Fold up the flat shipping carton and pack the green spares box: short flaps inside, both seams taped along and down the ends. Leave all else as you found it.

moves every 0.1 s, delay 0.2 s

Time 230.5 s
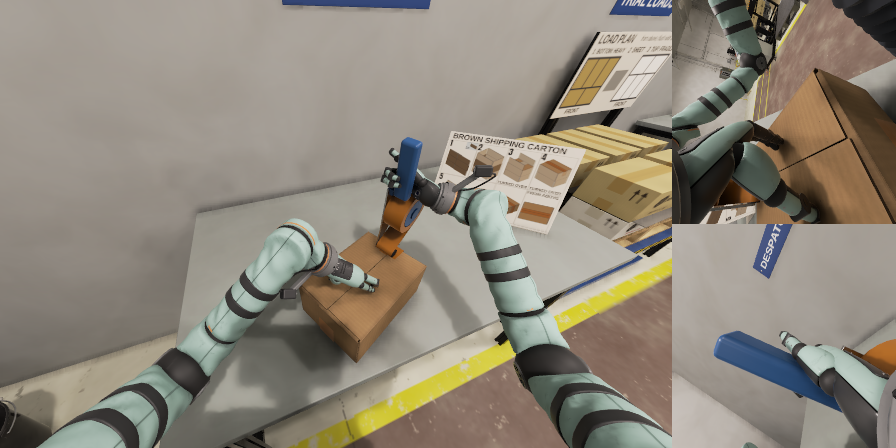C541 R520554344407481467466503594000t556580567i518536568m504535561e585602279 L508610326512591541404500527080t512509603i516413605m503413606e434608279 E500533

R482507484502500498500 L495488504500497501500t501502500i502498500m500498500
R483507483501500499500e491513491 L487481506500493500500m500498500
R484506484500500500500e491513491 L477483510500487500500
R486505487500500500500e494510493 L467490516500480500500e484499498
R488505489500500501500e494508493 L463497517500478500500t500498501i500501501e484503493
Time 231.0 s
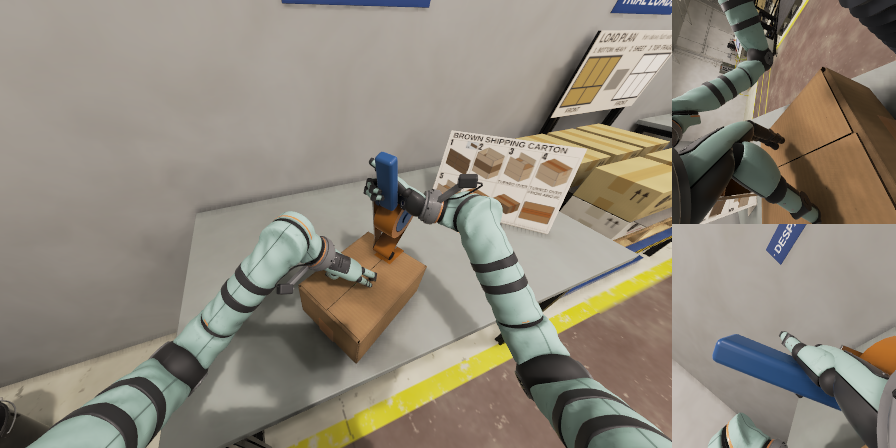C541 R510557334406495467467498594000t556580567i518535568m504535561e585604276 L505605327509591541402500522080t513510603i518413605m503411606e432606281 E500533

R489504490499500501500 L466503514500480500500t500493502i500504501m500502500e485505490
R489504490499500501500 L475509510500485501500t500498501i500501501m500501500e490507489
R489504489500500501500 L485515506500491501500i500498500m500501500e495510488
R488505486500499500500 L492515503t500502499
R484506483501499499500 L496510501501498500500
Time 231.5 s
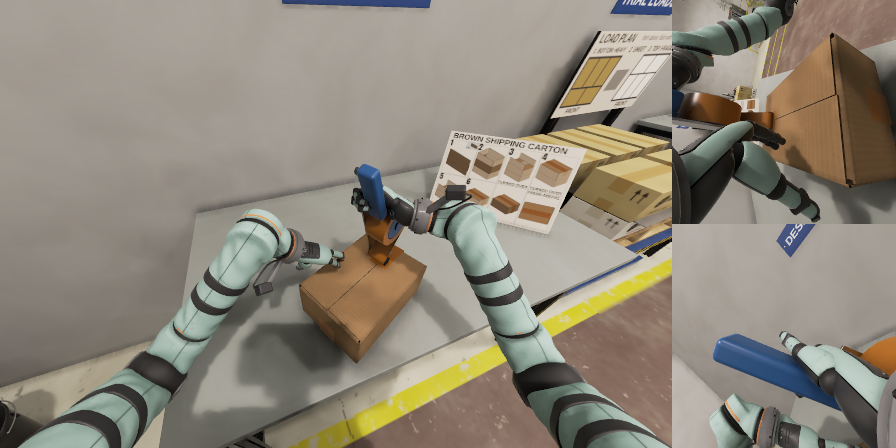C541 R504558328406502467467495594000t555580567i518535568m504535561e584606274 L487605335494591541401500487080t513506605i518415606m503412606e424607277 E500533

R480507480502500499500 L498505500
R478509478503500498500 L499504501
R476510478503500497500
R476509478503500497500 Li501503501
R476509478503500497500e483512492 Li501504501
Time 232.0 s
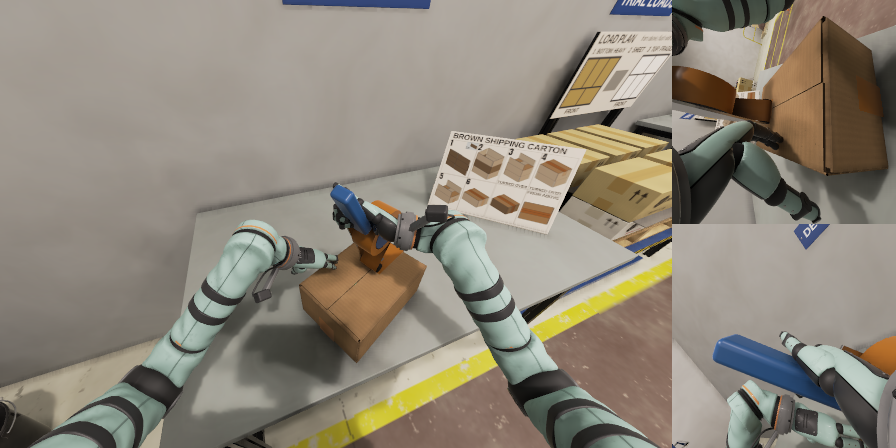C541 R495562318406512467466490593000t555580567i518535568m504535561e582609273 L485610337493590542402501483080t513508604i517410604m503412606e423610274 E500533

R475510477503500497500i501500492e480513491
R475510477503499496500 Li501505502
R476511477503499496500
R477512478504500496500 Li501506502
R478512477504500496500
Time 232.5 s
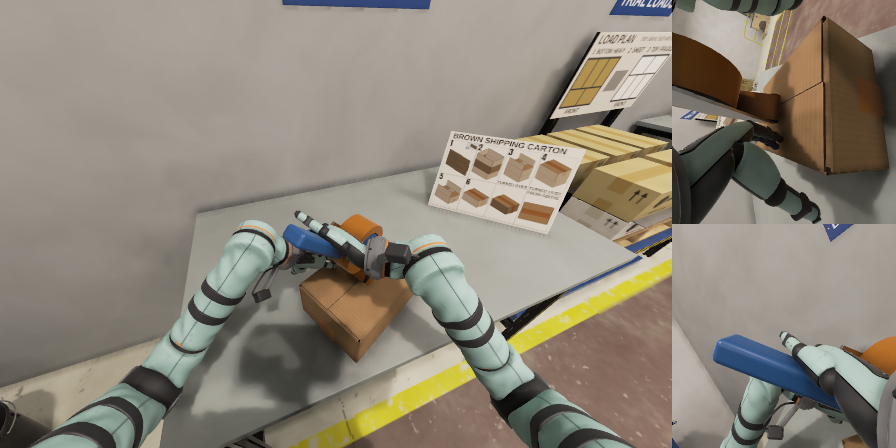C541 R481567306409526469464484592000t555580567i518535568m504535561e574612272 L485610337494591542401501483080t513508604i517410604m503412606e423610274 E500533

R478513477504500496500
R478513477504500496500e486507493 Li502506502
R478511478503500496500e493502501 Li502507502
R480510480503500497500e496498504
R483510482503500497500e496497505
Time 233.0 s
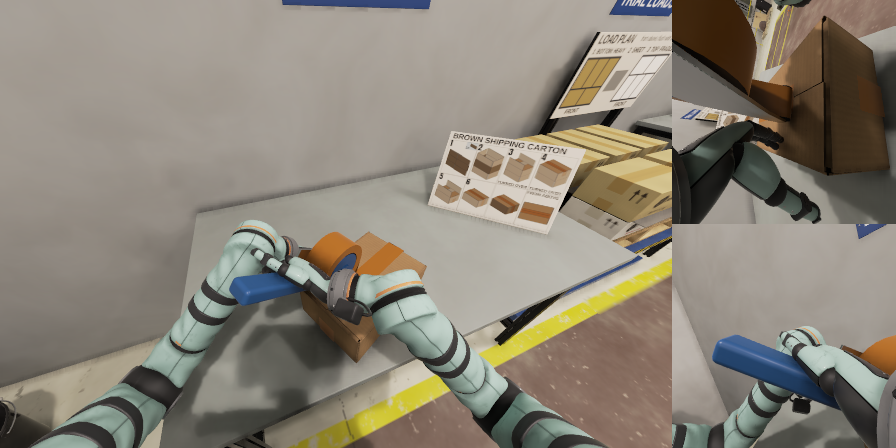C541 R469575293412540473462477590000t555580567i518535568m504535561e566615270 L485610337494591542402502483080t513508604i517411604m503412606e423610274 E500533

R485510484503499497500e496497506 Li501508502
R485509484503499497500e495496507
R485509484503500496500i500500492e494495507 Li502508502
R486510486503500496500e493496505 Li502509502
R487510488503500497500e491501500
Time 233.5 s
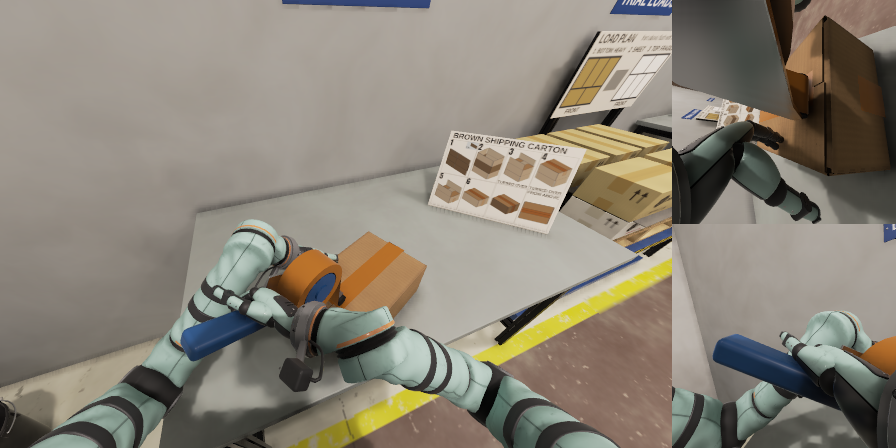C541 R459581283417551478459472587000t555580567i518535568m504535561e563612275 L485609337494591542402502483080t513508604i518411604m503412606e423610274 E500533

R488510489504500497500e490504497 Li501510503
R489511489504500496500e490504495 Li501512503
R492508491502500497500e493503496 Li501513503
R496504495 Li501514503
Li501515503
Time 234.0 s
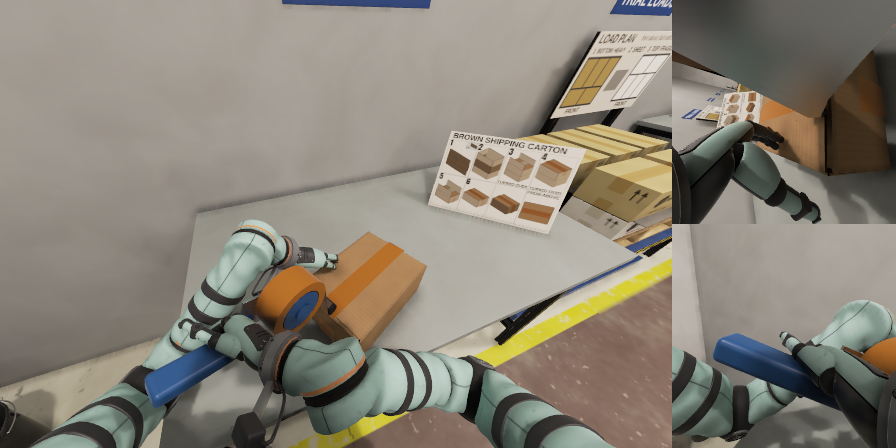C541 R453588277423561484457468584000t555580567i518534568m504535561e556612275 L485609337494591542402502483080t513508604i518412604m503412606e423610274 E500533

Li501516503
hold
R499499500
R497500498
R497500497 Li502515503
hold
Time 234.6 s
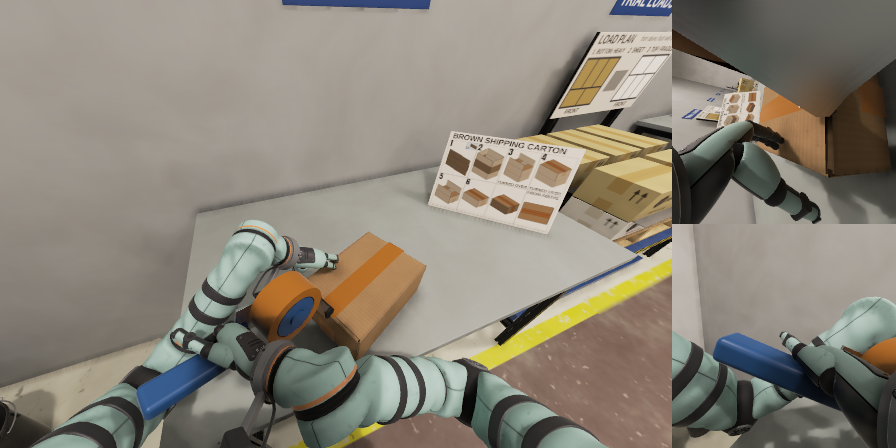C541 R451590276424563484456468584000t555580567i518534568m504535561e555612275 L485610337494591542402502483080t513508604i517413605m503412606e423610274 E500533

Ri500499495m501500496
hold
Ri501499493m500502492
R502498502502500498500m500502492
R506498505504500496500
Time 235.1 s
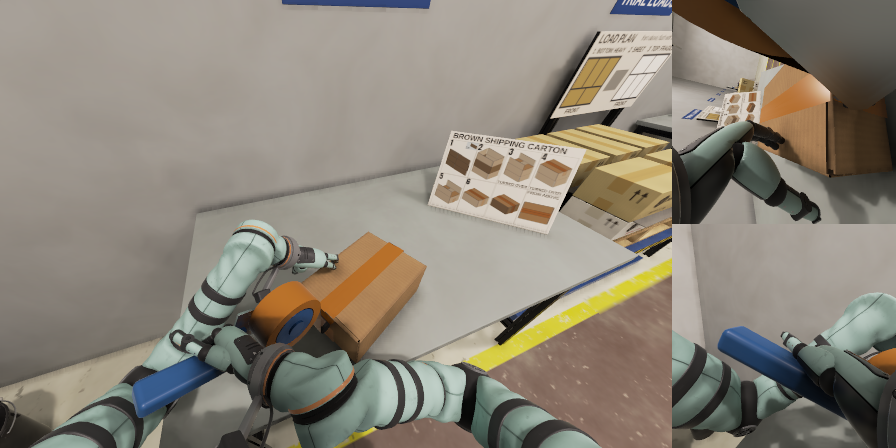C541 R450590275422561483457468584000t554581566i518535567m504534562e554613273 L485609337495591542402502483080t513508604i518413605m503412606e423610274 E500533

R508500506505500495500
R506502505504500496500
R503502504
R502501502 L498504500499500503500
hold
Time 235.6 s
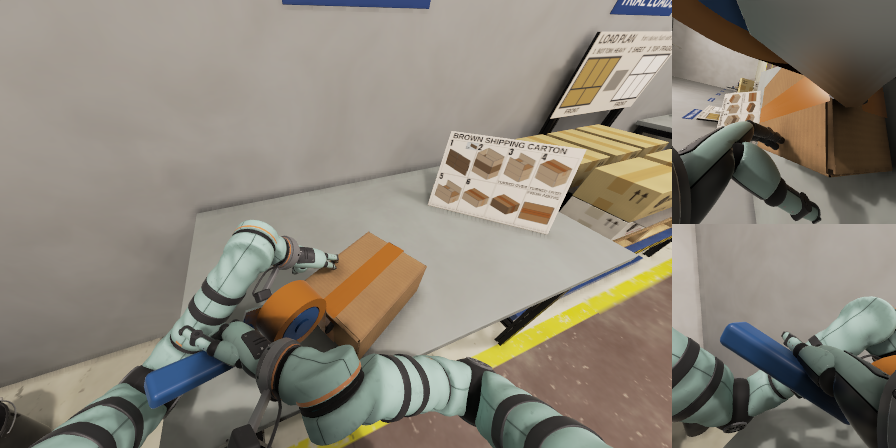C541 R453591277424564485456466583000t553582566i518534567m504533562e557612275 L485609337495591542402502483080t513508604i518413605m503412606e423610274 E500533

R501499501502500497500
hold
Ri500500492
hold
R502499502
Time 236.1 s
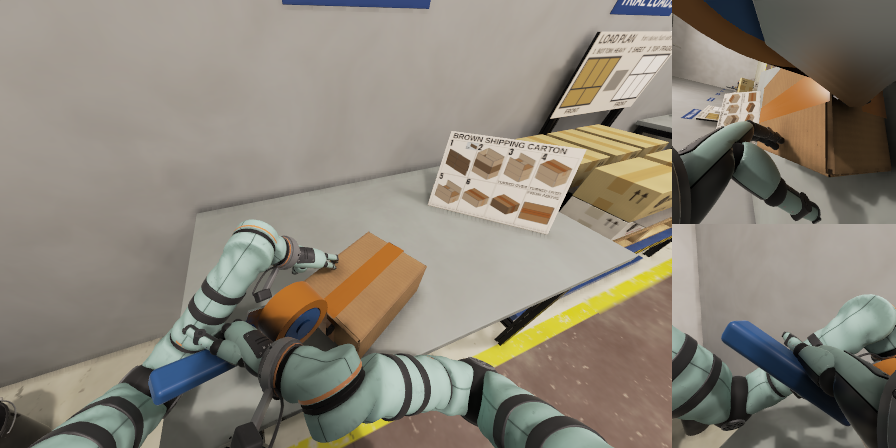C541 R453592277425564486456466583000t553582566i518534567m504533563e558612275 L485609337494591542402502483080t513508604i517413605m503412606e423610274 E500533

R503502502
R502507501m500503491
R501510501
R501510501
R501510500 Li503515503
R501510501
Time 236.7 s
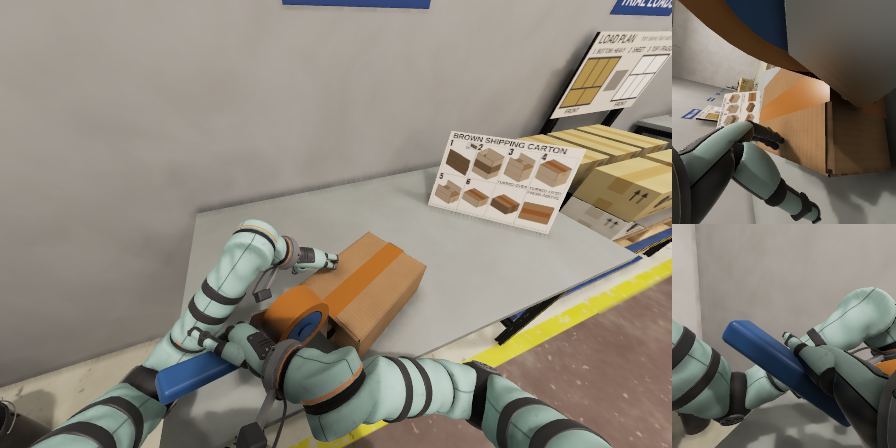C541 R453595278425564486456466583000t552583566i518534567m504533563e560613274 L485609337494591542402502483080t513508604i517413605m503412606e423610274 E500533

R501510501
R502510501
R502507501
R501503501
hold
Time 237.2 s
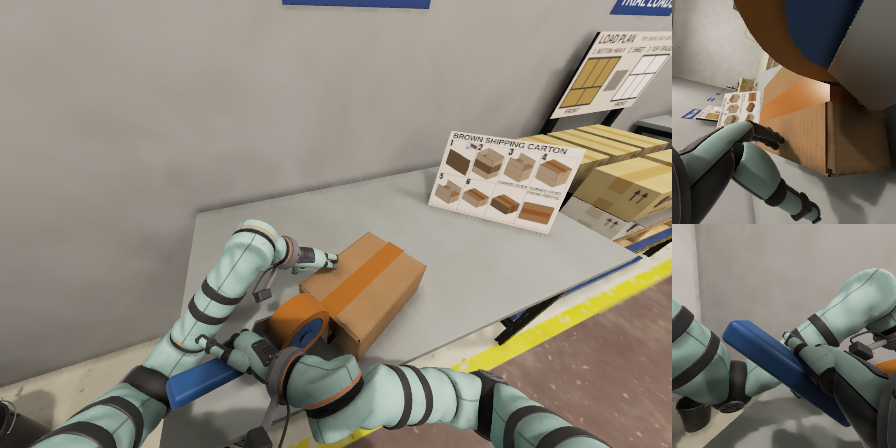C541 R454601278425564486456466583000t552583566i518534567m504533563e562615271 L485609337494591542402502483080t513508604i518413605m503412606e423610274 E500533

hold
hold
R505486504497500503500e505495508
R509475509491500508500
R512472512490499510500
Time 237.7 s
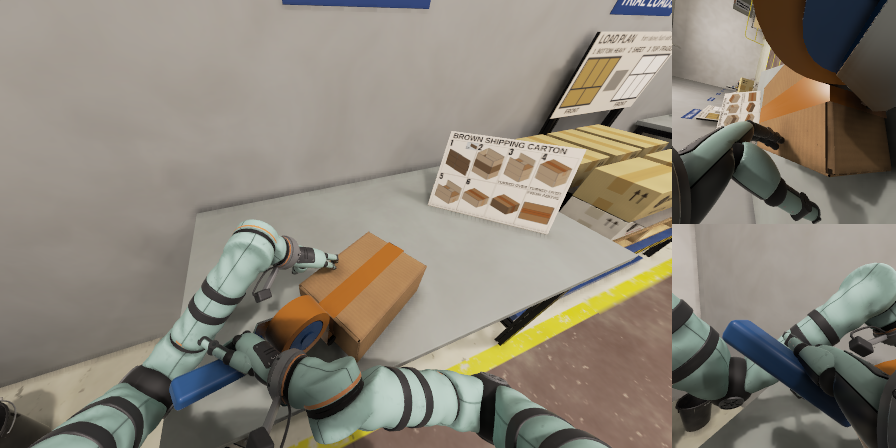C541 R454601278424563485456467583000t552583565i518534567m504533563e563615270 L485609337494591542402502482080t513508604i518413605m503412606e423610274 E500533

R514473514490499510500
R515473515490500510500 L499504500
R513476514491500509500
R508485509 Li503515503
R502494503500500500500
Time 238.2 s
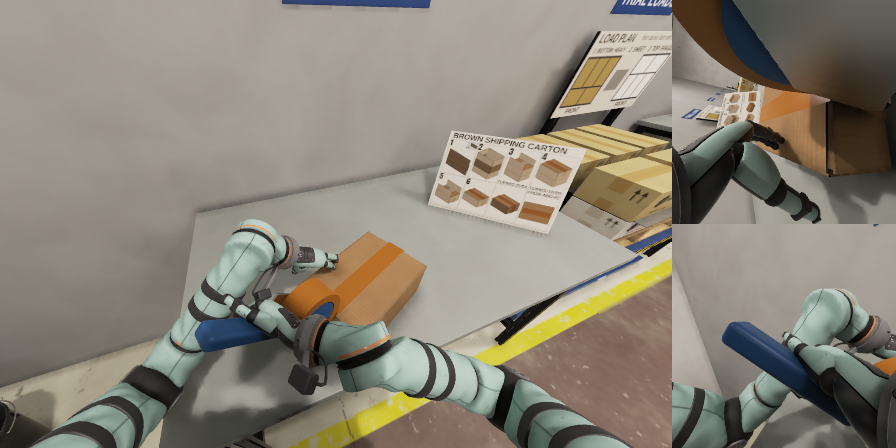C541 R460586284412540473462477590000t552583566i518534567m504533562e569613272 L485609336495591542402502483080t513508604i518413605m503412606e423610274 E500533

R500498500
hold
R498499497 L498501500
R485497484501500499500 L495482502500501503500
R472493472500500499500 L490462503500504503500
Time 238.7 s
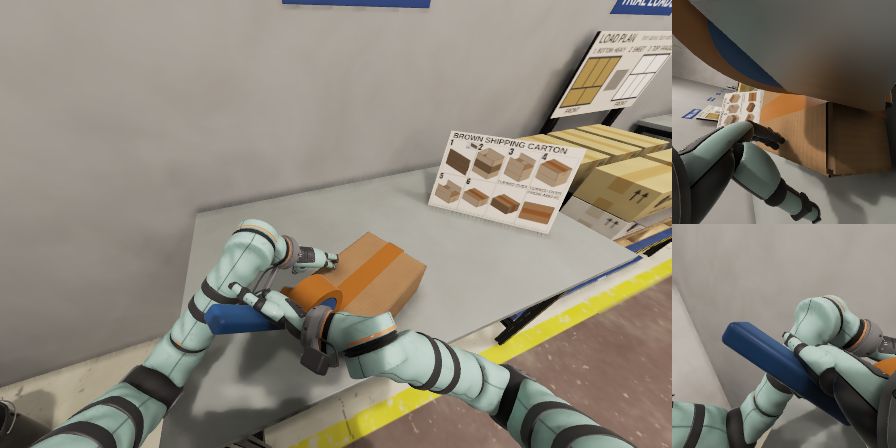C541 R461584286411535472463479590000t552583566i518534567m504533562e571612273 L485609336494591542402502482080t513508604i518413605m503412606e423610274 E500533

R477481476500500500500 L480452504500511502500i499495499e484468526
R491469488499500501500e480487518 L470451505500518501500i498488498e478465522
R501463497498500501500e493473535 L466453505499520500500i497487497e474462518
R507463502498500500500e500466539 L466454504499518500500t500494501i498498499m500502500e473461515
R515466508495501500500e508467534 L467455498499511500500m500504500e473462509
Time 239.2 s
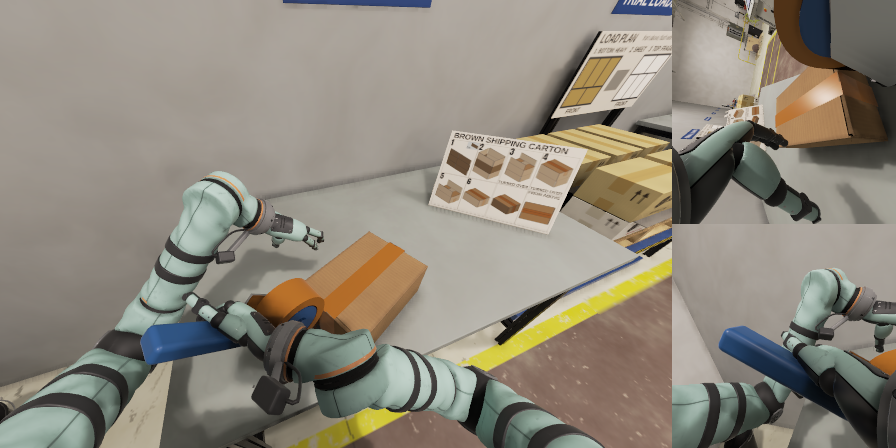C541 R453574277410532471464481591000t554582566i518534566m504534561e558614272 L475588339500591542400499502080t513508604i519418606m503412606e416597284 E500533

R523469514492503500500e515474525 L469457491498503500500i500504500m500504500e472465503
R533472520490505500500e524479517 L472459482497494500500m500504500e470468497
R542475527487505499500e535480513 L476462474497486500500t499497501i500499500m501500500
R546478532485505499500e543478510 L479465472497483500500t500491501i500504501m500502500
R547480535485506499500e546477507 L481467475497483500500t500504500i500496500m500498500
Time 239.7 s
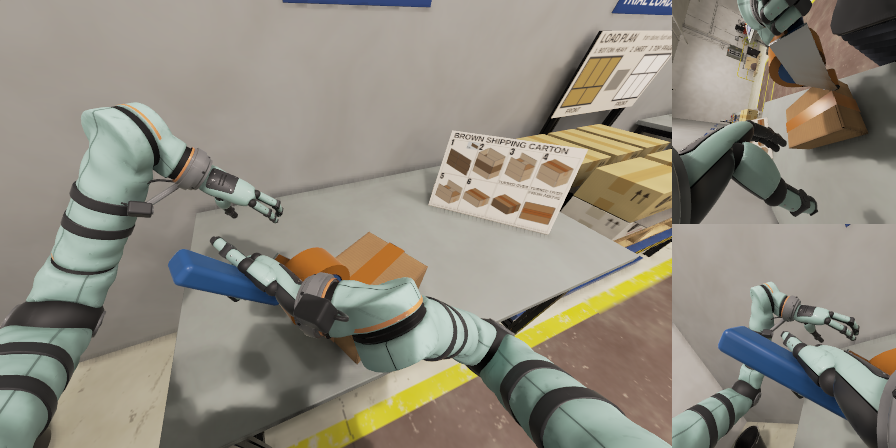C541 R465557285408525471469495595000t554581566i518534566m504534561e564600286 L458565334503592540400500508072t513503605i518420606m503417605e400577287 E500533

R548483536485507499500i500500493e546479501 L483472478497485500500t500510498i500492498m500494500
R547487536485506499500e545481495 L486476481497488500500i500491498
R547493534484506499500 L488481485497491500500
R548498532484507499500 L491486488498493500500
R549502532484507499500 L495491492499495500500
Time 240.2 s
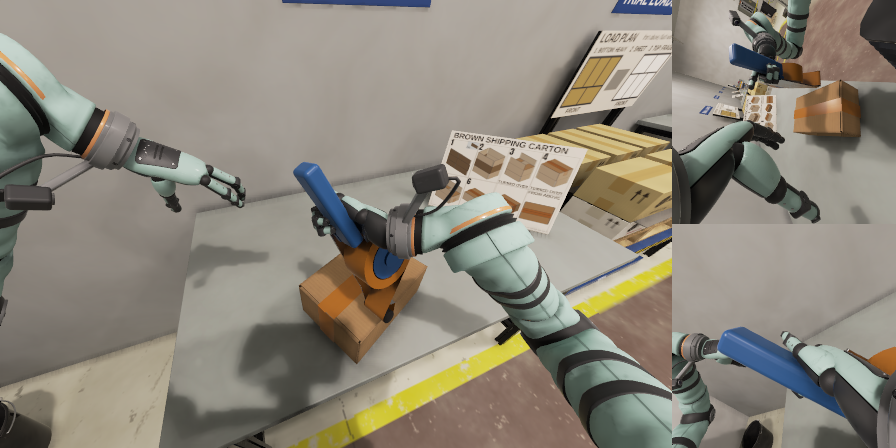C541 R490548305404516475480524595000t554581566i518534566m504534561e587589287 L447550322493593535402500480080t513509604i518412604m504411606e385561279 E500533

R550505533483506499500e531492482 L498495495
R549507535483506499500i501500493
R548508537484506499500
R547509537484507499500
R543508532484507499500e512489494
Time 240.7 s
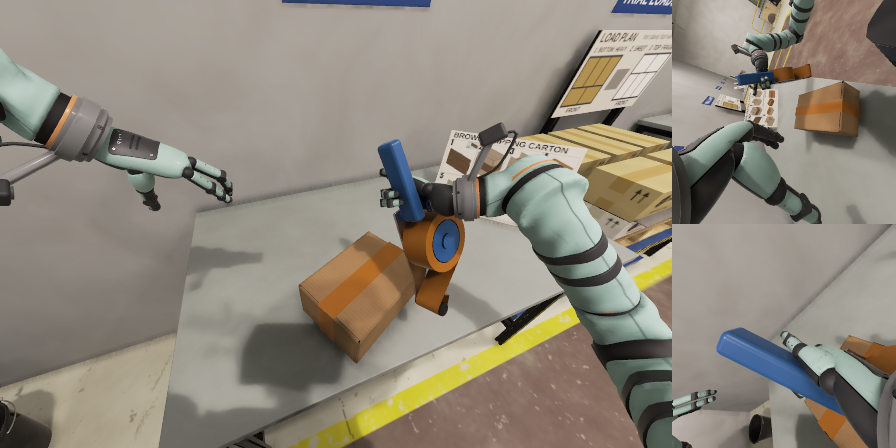C541 R517550324402508483490554584000t555581566i518534566m504534561e606584278 L444547319491594533403500474080t513510603i518411604m504411606e381556276 E500533

R526504518490504499500e505493499
R508500505
hold
hold
R499498499499500498500
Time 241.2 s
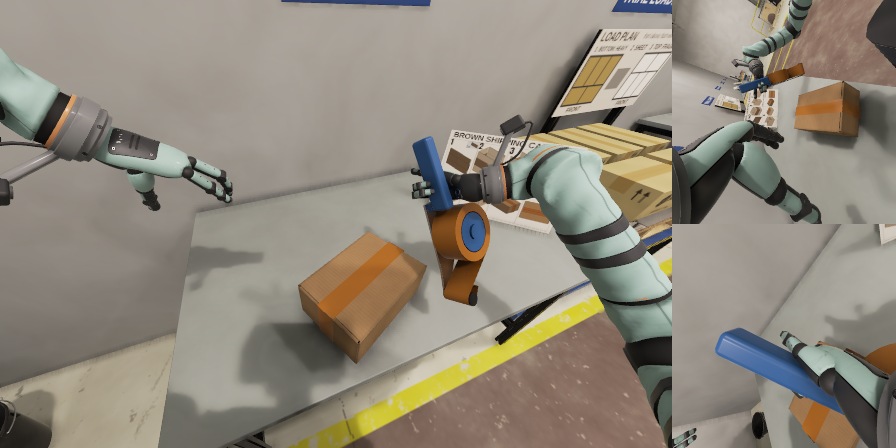C541 R531553336401504489495568573000t555581566i518533566m504534560e611580274 L444547319491594533403499474080t513510603i518411604m504411606e381556276 E500533

hold
hold
hold
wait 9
R500498498499500498500
hold
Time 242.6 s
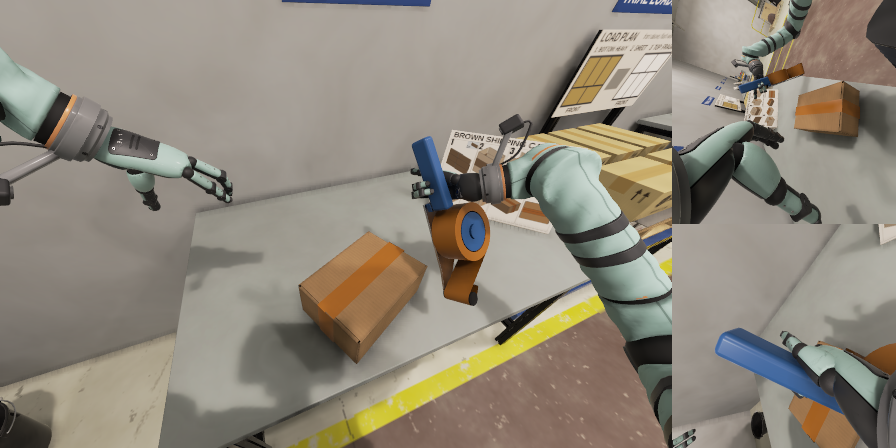C541 R531553336401505489495568573000t555581566i518533566m504534560e611579274 L444547319491594533403499474080t513510603i518411604m504411606e381556276 E500533

hold
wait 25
B500499501
B500495504
B500487509
B501479514
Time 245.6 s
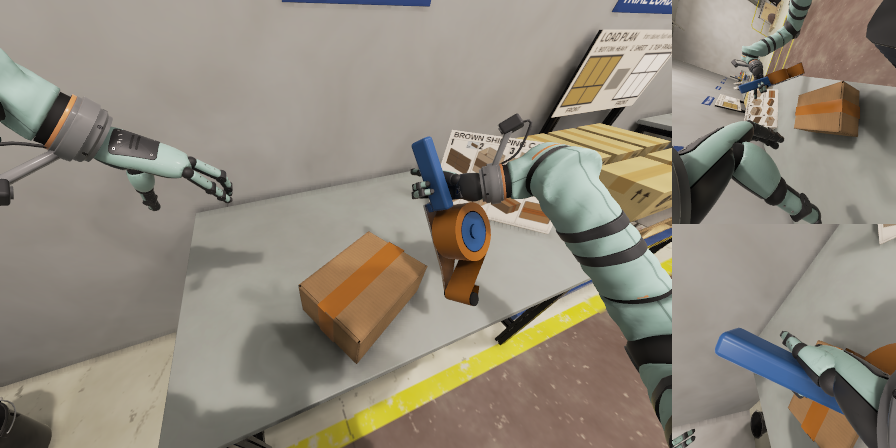C541 R531553336401505489495569572000t555581566i518533566m504534560e612579274 L444547319491594533403499474080t513510603i518411604m504411606e381556276 E500533

B501472518
B501465523
B502459528
B502453532
B503448536
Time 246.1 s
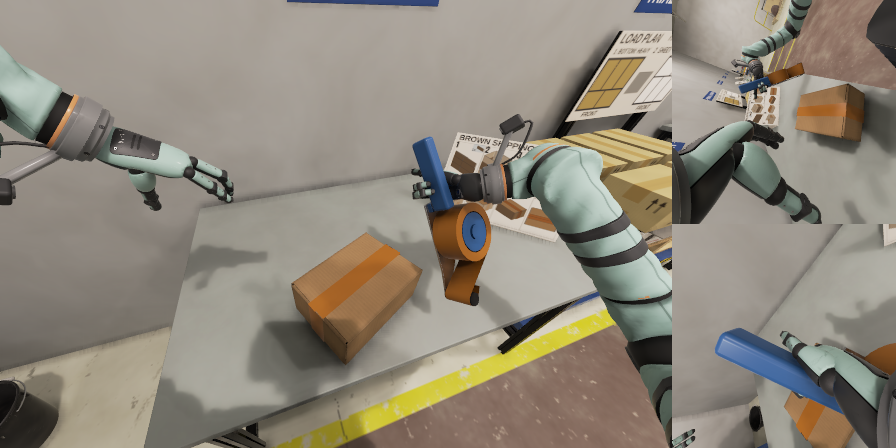C541 R532553336401505489495569572000t555581566i518533566m504534560e612579274 L445547319491594533403500474080t513510603i518411604m504411606e382555276 E500533

B503443539
B503439542
B504435544
B504432546
B504431547
